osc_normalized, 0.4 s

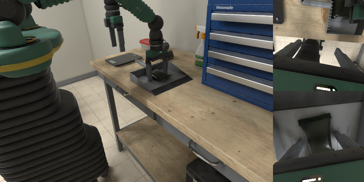R 611 -146 916, -1 0 -100, -96 -27 1, 103. L 448 -51 1084, 0 0 -100, 0 -100 0, 110. Base. Camera 177 -921 1318, 32 82 -48, 90 -41 -10

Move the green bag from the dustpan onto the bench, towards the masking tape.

[-0.002, 0.001, 0.017, 0.000, 0.000, 0.000, -0.87, 0.000, 0.000, 0.000, 0.000, 0.000, 0.000, -1.00, 0.000, 0.000, 0.000]
